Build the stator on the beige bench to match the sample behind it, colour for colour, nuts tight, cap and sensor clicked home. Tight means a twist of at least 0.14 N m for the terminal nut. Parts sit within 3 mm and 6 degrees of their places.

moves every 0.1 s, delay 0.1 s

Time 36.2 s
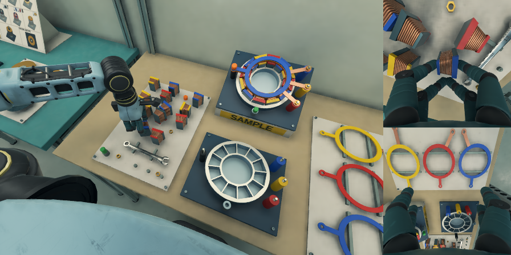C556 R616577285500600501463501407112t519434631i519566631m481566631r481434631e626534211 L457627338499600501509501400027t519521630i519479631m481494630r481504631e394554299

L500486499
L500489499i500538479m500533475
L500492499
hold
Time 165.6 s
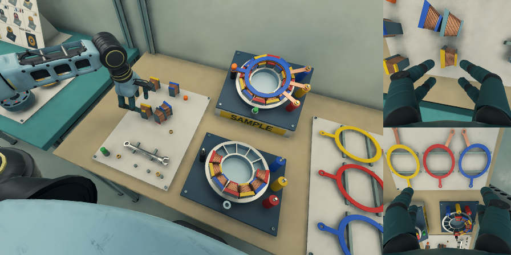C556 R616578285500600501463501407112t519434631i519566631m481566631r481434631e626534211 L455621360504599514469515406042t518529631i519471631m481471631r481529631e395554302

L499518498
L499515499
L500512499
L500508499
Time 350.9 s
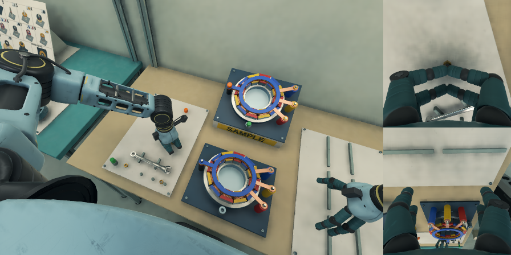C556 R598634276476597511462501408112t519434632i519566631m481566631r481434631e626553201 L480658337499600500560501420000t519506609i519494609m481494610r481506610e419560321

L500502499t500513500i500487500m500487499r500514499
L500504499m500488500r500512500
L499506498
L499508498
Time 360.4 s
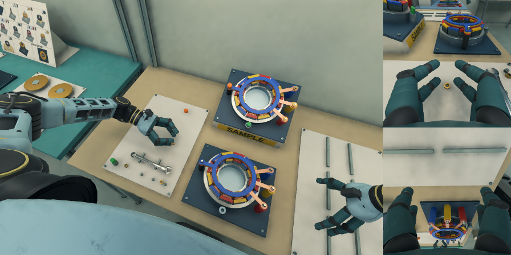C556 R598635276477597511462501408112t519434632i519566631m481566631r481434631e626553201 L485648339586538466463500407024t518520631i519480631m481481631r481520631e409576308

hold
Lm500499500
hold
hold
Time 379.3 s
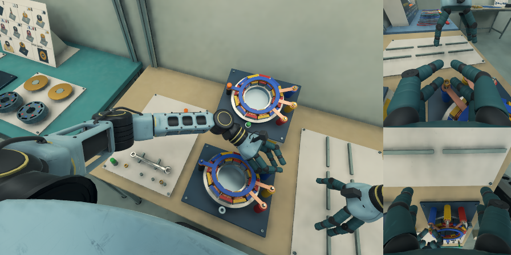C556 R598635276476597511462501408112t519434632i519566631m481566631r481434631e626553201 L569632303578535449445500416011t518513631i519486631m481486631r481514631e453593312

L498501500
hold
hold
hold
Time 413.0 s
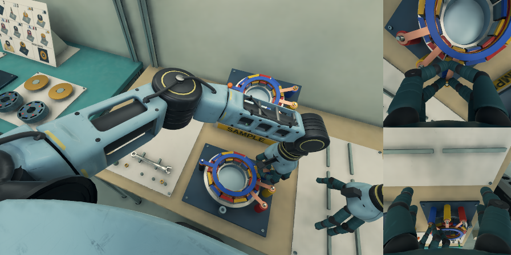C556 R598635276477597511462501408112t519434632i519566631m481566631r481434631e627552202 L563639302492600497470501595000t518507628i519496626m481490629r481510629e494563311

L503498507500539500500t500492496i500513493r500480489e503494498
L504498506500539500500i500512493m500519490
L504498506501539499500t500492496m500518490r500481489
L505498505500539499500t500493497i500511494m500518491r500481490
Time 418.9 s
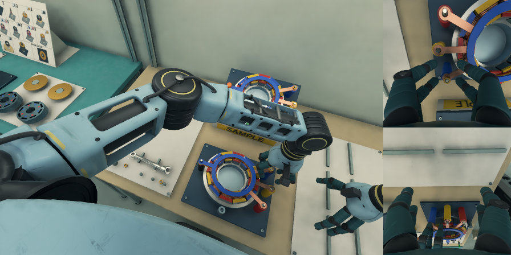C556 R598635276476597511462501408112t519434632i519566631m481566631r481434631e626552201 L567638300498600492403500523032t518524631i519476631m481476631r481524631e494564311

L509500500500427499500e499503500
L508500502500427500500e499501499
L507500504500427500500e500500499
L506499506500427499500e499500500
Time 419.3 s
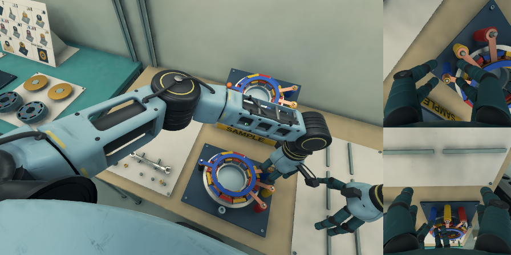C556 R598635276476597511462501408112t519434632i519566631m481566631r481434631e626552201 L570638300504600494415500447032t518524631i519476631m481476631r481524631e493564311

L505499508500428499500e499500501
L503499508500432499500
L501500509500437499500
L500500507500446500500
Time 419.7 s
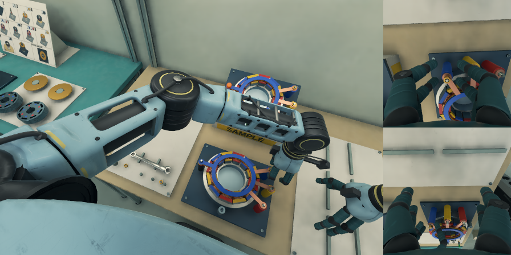C556 R598635276476597511462501408112t519434632i519566631m481566631r481434631e626552201 L572638303508600498473500404032t518524631i519476631m481476631r481524631e493565311

L499501506500455500500
L499501504500466500500
L498501503501476500500
L498501501501485500500
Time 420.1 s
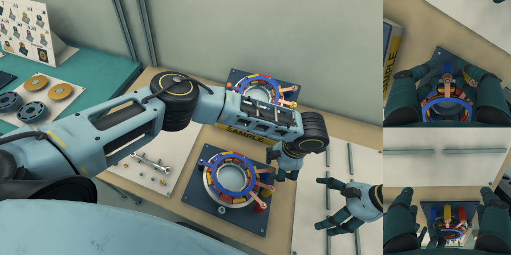C556 R598635276476597511462501408112t519434632i519566631m481566631r481434631e626552201 L572638305507600501513500401032t518524631i519476631m481476631r481524631e493565311

hold
L499500500500497499500
hold
hold
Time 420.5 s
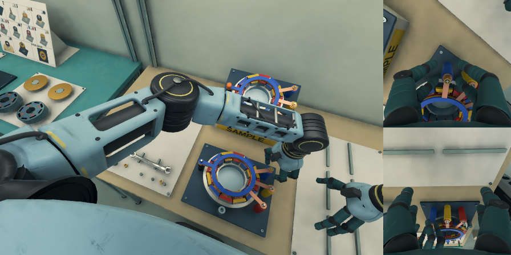C556 R598635276476597511462501408112t519434632i519566631m481566631r481434631e626552201 L572639306508600502522501402032t518524631i519476631m481476631r481524631e492566311

hold
L498499499t500494500i500505500m500506500r500494500
Lt500495500i500504500m500504500r500496500
Lt500490497i500515496m500515495r500484495
Lt500496500i500504500m500504500r500495500
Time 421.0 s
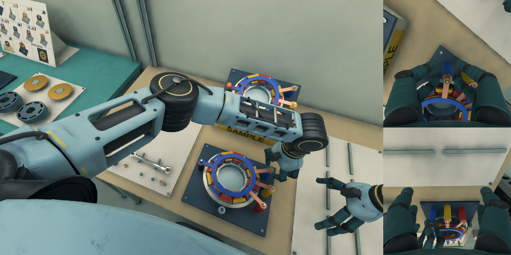C556 R598635276476597511462501408112t519434632i519566631m481566631r481434631e626552201 L572639305508600502522500402024t518519631i519479631m481480631r481520631e492566311

Lt500496501i500503501m500503501r500496501
Lt500498501i500501502m500500502r500504502
Lt500497500m500502501
Lt500491497i500512496m500512496r500487495
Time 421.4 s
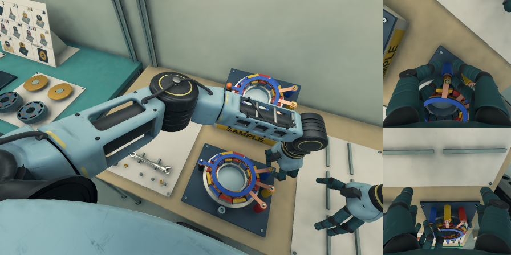C556 R598635276476597511462501408112t519434632i519566631m481566631r481434631e626552201 L572639306508600502522501402014t518514631i519485631m481485631r481516631e492566311

Lt500481491i500528485m500528485r500469484
Lt500496498i500507497m500507497r500492497
Lt500506503i500493503m500499501r500500501
Lm500498501
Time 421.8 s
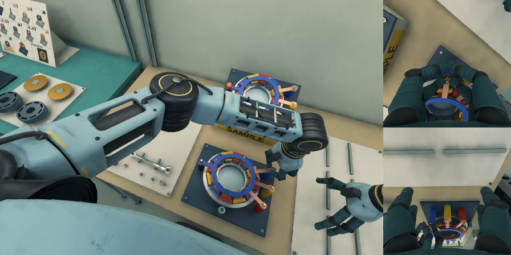C556 R598635276476597511462501408112t519434632i519566631m481566631r481434631e626552201 L572639305508600502522500402000t518506628i519495627m481489630r481512630e492566311

Li500494503m500499501
hold
Lr500498500
Lm500501500
Lr500497500
hold
L499499500500502500500
L499500499500504500500r500497499
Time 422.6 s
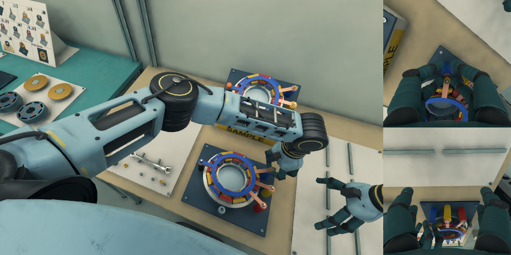C556 R598635276476597511462501408112t519434632i519566631m481566631r481434631e626552201 L572639305508600502522500402009t518512631i519488631m481486631r481514632e492566311

L499500499500507500500
L499499498500510500500m500502499e503497499
L499499498500514500500r500497498e503496499
L499499498500518500500
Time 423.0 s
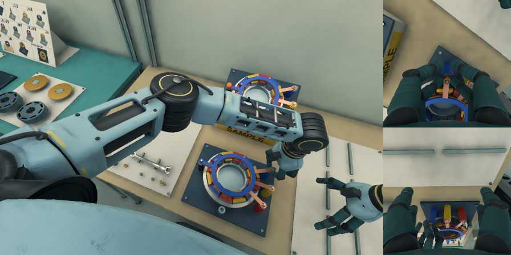C556 R598635276476597511462501408112t519434632i519566631m481566631r481434631e626552201 L572639305508600502514500401009t518512631i519488631m481487631r481513632e493565311

L499499497500522500500r500496498
L499499496500525500500
L498499496500526500500
L498499496500527500500m500502499r500495498
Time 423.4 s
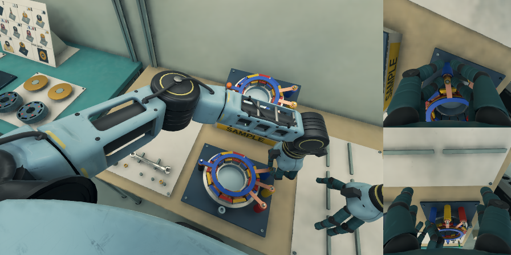C556 R598635276476597511462501408112t519434632i519566631m481566631r481434631e626552201 L572639304508600500491500400009t518512631i519488631m481487631r481514631e493565311

L497499495500527500500
L497499495500527499500
L497499495500527499500r500494498
L497499496500527500500
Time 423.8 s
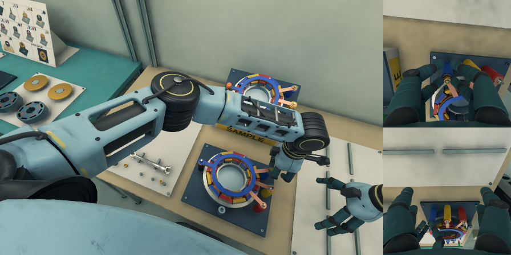C556 R598635276476597511462501408112t519434632i519566631m481566631r481434631e626552201 L572639303507600498466500406009t518512631i519488631m481487631r481514631e493565311

L497499496500527500500m500503500e503497498
L496499496500527500500
L496499496500527500500r500494498
L496499496500527500500m500503499
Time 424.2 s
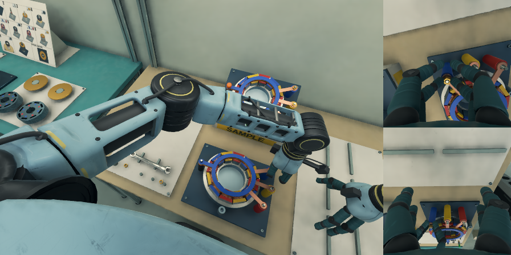C556 R598635276476597511462501408112t519434632i519566631m481566631r481434631e626552201 L572639302507600495438501422009t518512631i519488631m481487632r481513631e493565311

L495499496500527500500
L495499496500527500500
L495499497500527500500m500504499
L494499498500527500500m500504498r500494498
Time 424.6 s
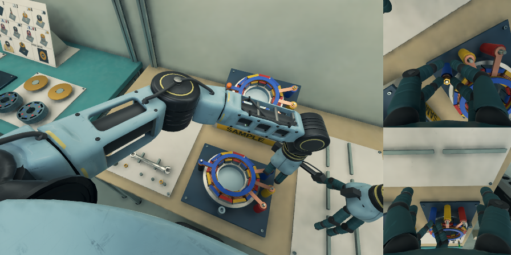C556 R598635276476597511462501408112t519434632i519566631m481566631r481434631e625552201 L571639300505600494418501443009t518512631i519488631m481486632r481513631e493565311

L494499499500527500500
L494499500500527500500m500505498r500493498
L493499501501527500500
L493499502501527500500e502496499
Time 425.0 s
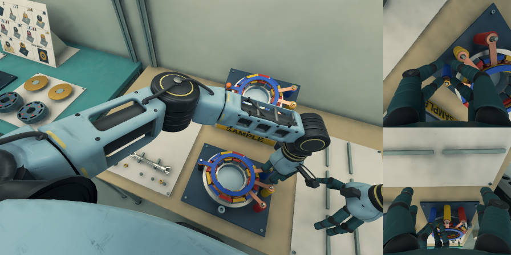C556 R597635276476597511462501408112t519434632i519566631m481566631r481434631e625553202 L569639299503600492405501469009t518512631i519488631m481487631r481513631e492566311

L493500504501527500500
L494500505501527500500
L494500506501527500500
L494500508501527500500
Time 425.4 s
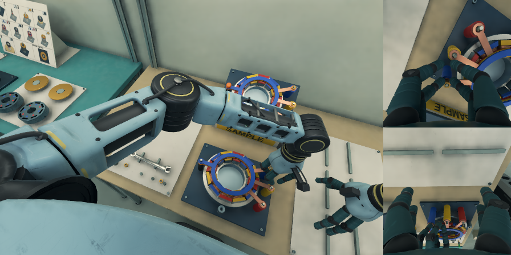C556 R598635277476597511462501408112t519434632i519566631m481566631r481434631e626553203 L568639298501600491400501498009t518512631i519488631m481489630r481512631e493565312

L494500509501527500500m500501500r500494497
L494500510501527500500m500498501
L495501506501527500500r500497498
L496500504501527500500r500497499
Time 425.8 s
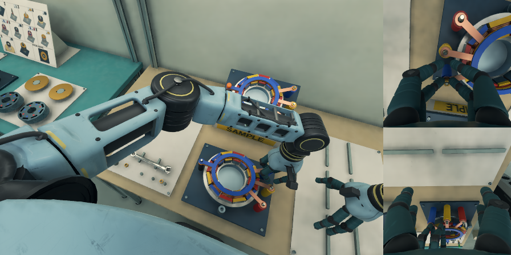C556 R598635276476597511462501408112t519434632i519566631m481566631r481434631e626553202 L566639299499600491404501527009t518512631i519488631m481486632r481511630e493565311

L496500503501527500500m500502499r500497499
L496500502501527500500m500503499e503496499
L496500502500527500500
L496500502500527500500m500503499
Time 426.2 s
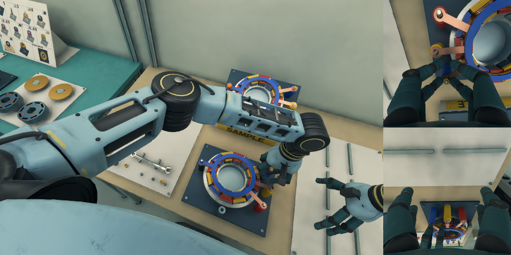C556 R598635276476597511462501408112t519434632i519566631m481566631r481434631e626553202 L565639300496600493415501553009t518512631i519488631m481486632r481512631e493564311

L496500502500527500500m500504499
L496500502500527500500r500497499
L496500502500527500500
L496500502500527500500m500504498
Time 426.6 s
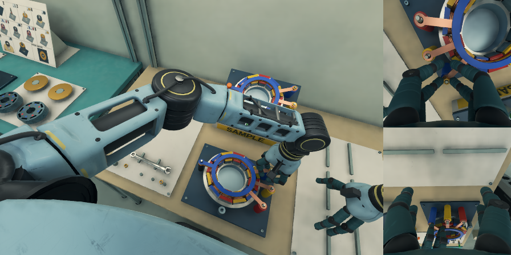C556 R598635276476597511462501408112t519434632i519566631m481566631r481434631e626552201 L564639301494600494434501575009t518512631i519488631m481486632r481512631e494564311

L496500503500527500500
L496499503500527500500
L497499503500527500500e502496499
L497499503500527500500m500504499e502495499
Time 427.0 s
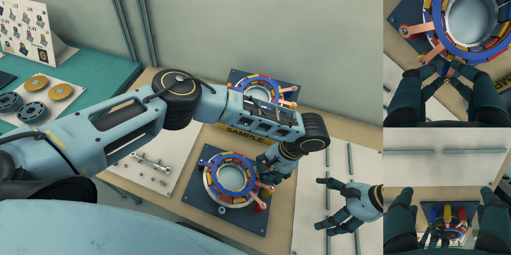C556 R598635276476597511462501408112t519434632i519566631m481566631r481434631e626552201 L563639302493600496459501591009t518512631i519488631m481487631r481513631e494564311

L498499503500527500500
L498499504500527500500r500496499
L499499504501526500500
L499499503501527500500m500504499
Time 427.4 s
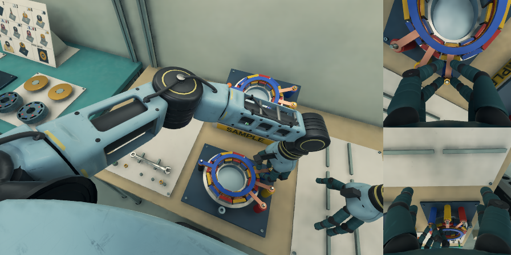C556 R598635276476597511462501408112t519434632i519566631m481566631r481434631e626552201 L563639303492600498487501599009t518512631i519488631m481487631r481513631e494563310

L499499503500527499500
L498499503500527500500
L498499503500527500500
L499500503500527500500
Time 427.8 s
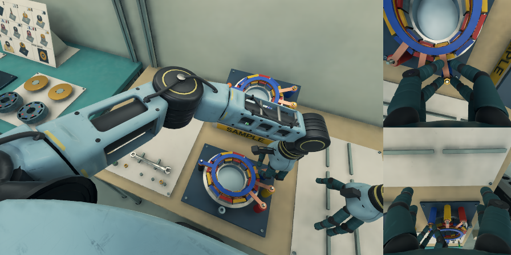C556 R598635276476597511462501408112t519434632i519566631m481566631r481434631e626552201 L563639304492600500516501599009t518512631i519488631m481487631r481513631e494562310

L499500503500527500500m500505498r500495499
L500500503500526500500
L500499503500526500500e502496499
L500499503500527499500e502496500
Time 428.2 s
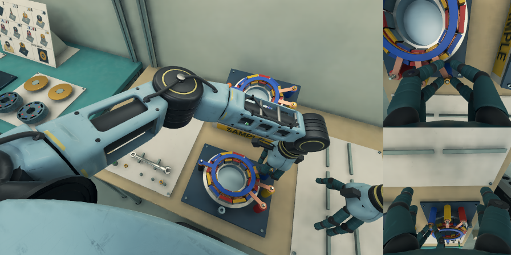C556 R598635276476597511462501408112t519434632i519566631m481566631r481434631e626552201 L563639306492600503543501590009t518512631i519488631m481487631r481513632e494562310

L500499503500527499500e501496501
L501499503500527499500
L501499502500527500500r500494498
L501499502500527500500
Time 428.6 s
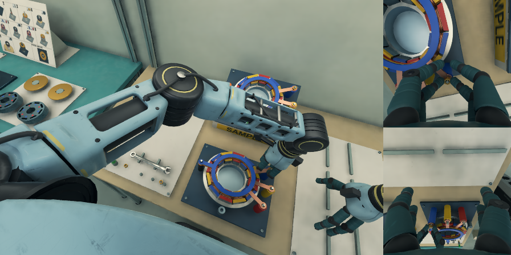C556 R598635276476597511462501408112t519434632i519566631m481566631r481434631e625552201 L564639307494600505567501574009t518512631i519488631m481488631r481513632e494561311

L501500502500527500500
L502500502500527500500r500494497
L502500501500527500500
L502500501500527500500m500504499
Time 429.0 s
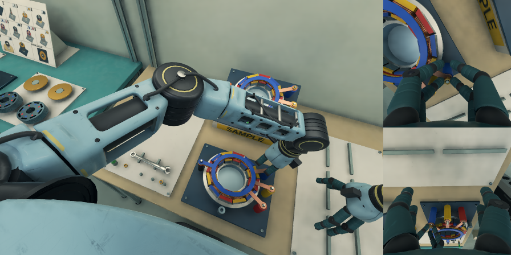C556 R598635276476597511462501408112t519434632i519566631m481566631r481434631e625552201 L564638308495600506584501554009t518512631i519488631m481488631r481513632e494561311

L502500501501525499500
L502500500501523499500r500493497
L501500500501520499500e501497500
L501500500500517500500
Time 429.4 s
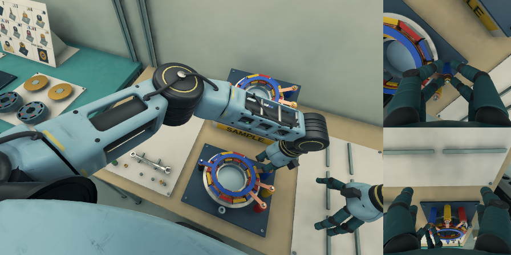C556 R598635276476597511462501408112t519434632i519566631m481566631r481434631e626552201 L566638309497600507596501529009t518512631i519488631m481488631r481514631e494561311

L500500500500512500500m500503499
L500500500500509500500r500492497
hold
Lm500503500
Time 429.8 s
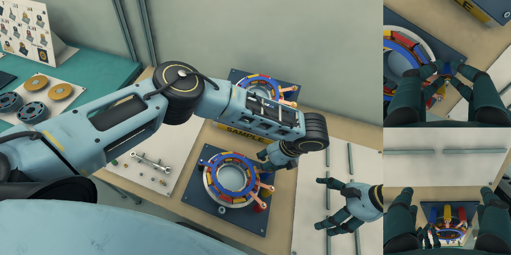C556 R598635276476597511462501408112t519434632i519566631m481566631r481434631e626552201 L567638309498600508599501513009t518512631i519488631m481488631r481513631e494560311

hold
Lm500503500
Lr500492497
Lm500502499
Lt500506500i500494500m500496500r500497498
Lt500512500i500488500m500488500r500505498
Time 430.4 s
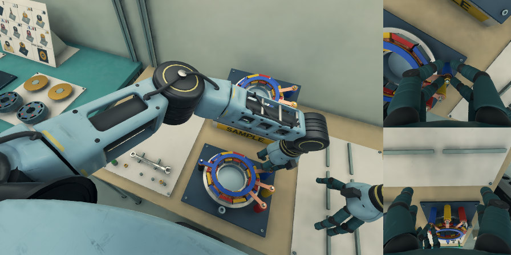C556 R598635276476597511462501408112t519434632i519566631m481566631r481434631e626552201 L567638309498600507599501512009t518513631i519487631m481488631r481513631e494560311

Li500489500m500487500r500507498
Lm500486500r500509499
Lm500489500r500508501
Lm500491500
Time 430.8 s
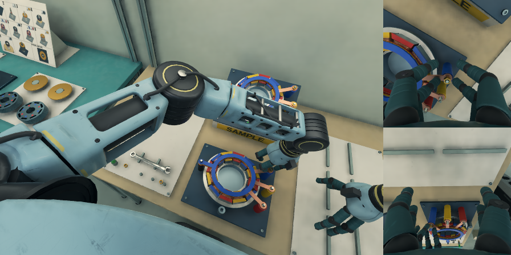C556 R598635276476597511462501408112t519434632i519566631m481566631r481434631e626552201 L567638309498600508599501512031t518524631i519477631m481476631r481520629e494560311

hold
Lm500497500
Lm500499500r500501501
Lm500501501
Lm500502501
Lm500503501
Lm500504500
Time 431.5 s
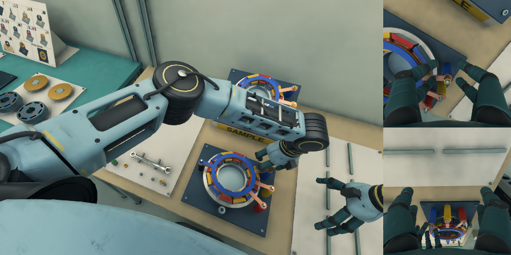C556 R598635276476597511462501408112t519434632i519566631m481566631r481434631e626552201 L567638309498600508599501512032t518524631i519476631m481472631r481524631e494560311

Lm500505500
L498500499500496500500m500505500
L497499499500491500500m500505500
L496498499500482500500
L495497498501473500500
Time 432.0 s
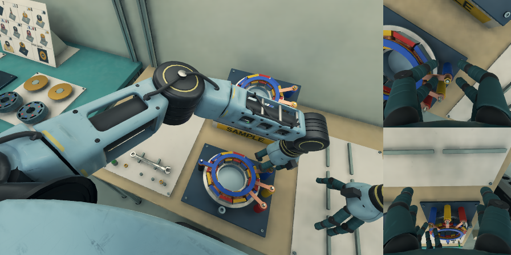C556 R598635276476597511462501408112t519434632i519566631m481566631r481434631e626552201 L566638309497600507598501519032t518524631i519476631m481477631r481524631e494560311

L493497497501463500500m500500499
L492498496501454500500m500499500e501500499
L492499495500445500500e501501498
L492499493500438500500e501501498
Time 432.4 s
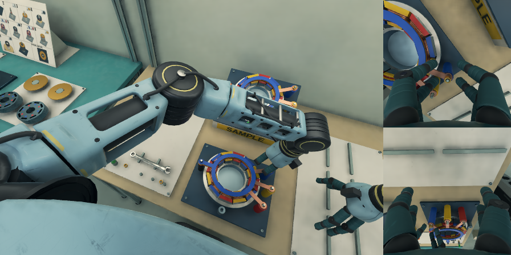C556 R598635276476597511462501408112t519434632i519566631m481566631r481434631e626552201 L564638308494600506580501560033t518524631i519476631m481477631r481524631e494560311

L493499491500433500500m500499500e500503498
L493500490500431500500e500504499
L495500490500430500500e500505499
L498499489500430500500e500505499
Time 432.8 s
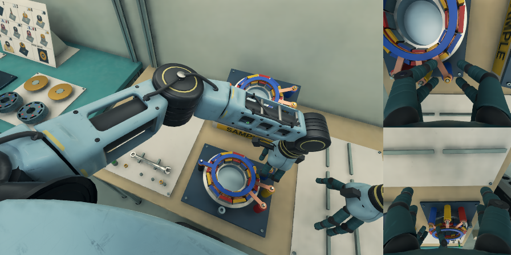C556 R598635276476597511462501408112t519434632i519566631m481566631r481434631e626552201 L563638305492600501520501598033t518524631i519476631m481476631r481524631e494561311

L500499489500430500500e500505499
L501499490500431500500e500505499
L503499490500431500500e499505499
L504499491500430500500e499505499
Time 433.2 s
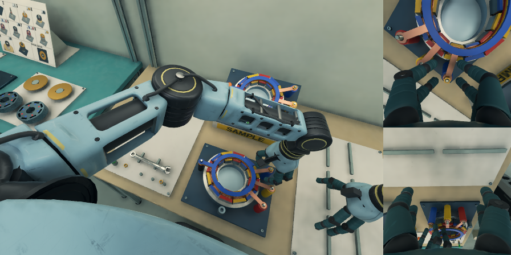C556 R598635276476597511462501408112t519434632i519566631m481566631r481434631e626552201 L563638302493600496456500590033t518524631i519476631m481476631r481524631e494562311

L506500493500430500500e500504499
L508500495500430500500e500504498
L509500496500430500500e500503498
L509499497500430499500e500503499
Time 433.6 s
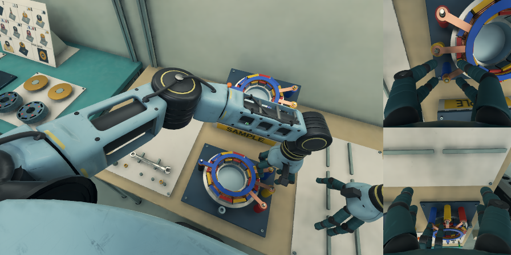C556 R598635276476597511462501408112t519434632i519566631m481566631r481434631e626552201 L567638300498600492404500526033t518524631i519476631m481476631r481524631e494564311

L509500499500431499500e499503500
L509500501500431499500e499502500
L508500504500431499500e500502500
L507499506500430499500e500501500
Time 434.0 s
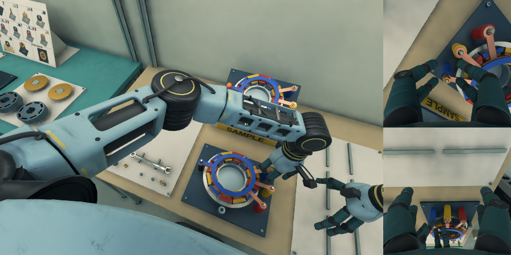C556 R598635276476597511462501408112t519434632i519566631m481566631r481434631e626552201 L570638300504600493411500454033t518524631i519476631m481476631r481524631e493564311

L505499507500430500500e499501500
L504499508500430499500e500501500
L502499509500430500500e500501500
L501499509500431499500e500500499
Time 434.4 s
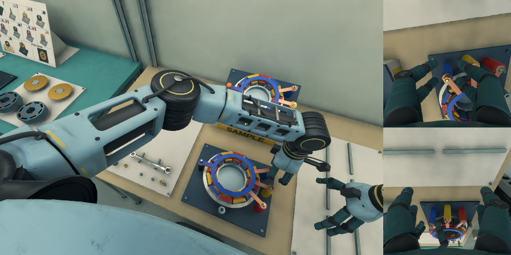C556 R598635276476597511462501408112t519434632i519566631m481566631r481434631e626552201 L572638303507600497458500409033t518524631i519476631m481476631r481524631e493564311

L499500509500435500500e501500499
L498500508500440500500
L497501507501448500500
L497500506501457500500
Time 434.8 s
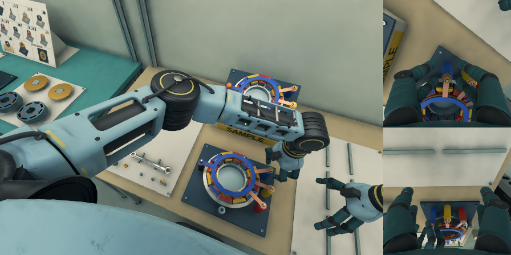C556 R598635276476597511462501408112t519434632i519566631m481566631r481434631e626552201 L572638306507600502526500403033t518524631i519476631m481476631r481524631e493564311

L496501503501467500500
L497501502500477499500
L497501501500486499500
hold
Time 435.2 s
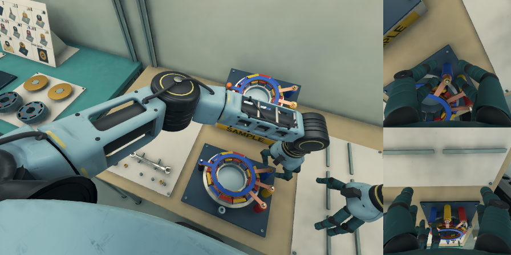C556 R598635276476597511462501408112t519434632i519566631m481566631r481434631e626552201 L571638307506600505559500419033t518524631i519476631m481476631r481524631e493565311

hold
hold
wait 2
Lt500488500i500512500m500511500r500488500
Lt500490497i500514496m500513496r500486496
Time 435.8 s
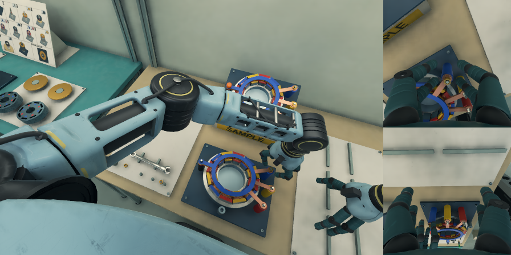C556 R598635276476597511462501408112t519434632i519566631m481566631r481434631e626552201 L571639307506600505561500421029t518522632i519477631m481477631r481523631e493565311

Lt500496500i500504500m500503500r500496500
Lt500496500i500504500m500504500r500495500
Lt500498501r500503501
Lt500496500
